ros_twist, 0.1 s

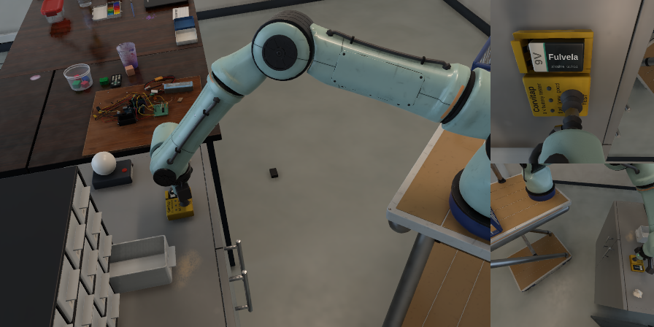R 464 -705 17, 0 0 -100, -85 52 0, 40. Camera 981 -50 858, -57 -49 -66, -58 81 -9

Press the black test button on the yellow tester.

twist: {linear: {x: 0.000, y: 0.000, z: -0.014}, angular: {x: 0.00, y: 0.00, z: 0.00}}
gripper: {position: 0.040}
